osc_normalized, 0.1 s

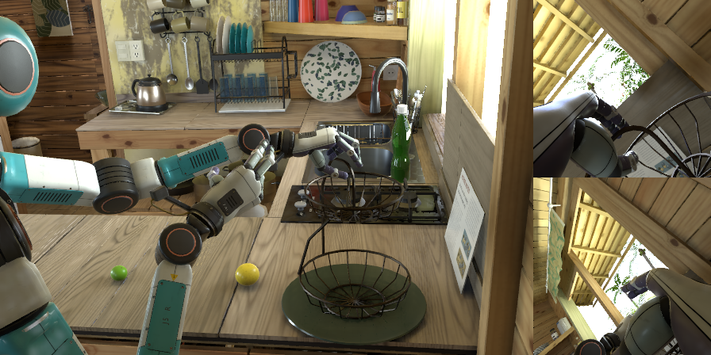R 497 -35 419, 64 75 17, 64 -64 43, 93, tips 15 -10 122, 24 103 119, 6 105 123, -9 32 81, -19 33 73. L 783 -25 327, 57 -38 -73, -55 48 -68, 27, tips 15 -27 122, 24 -69 123, 6 -69 123, -9 -31 78, -19 -32 70. Camera -30 -884 757, 53 77 -35, 81 -58 -6

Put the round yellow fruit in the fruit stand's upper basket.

[0.015, 0.031, -0.057, -0.029, 0.031, 0.000, -0.96, 0.000, 0.021, 0.000, 0.000, -0.019, 0.006, 0.000, -0.022, 0.000, 0.000, 0.000, 0.000, 0.001, -0.002, -0.007, -0.046, 0.032, 0.051, 0.000, 0.000, 0.000, 0.40, 0.000, 0.000, 0.000, 0.000, 0.000, 0.000, 0.000, 0.000, 0.000, 0.000, 0.000, 0.000, 0.000, 0.000, 0.000]
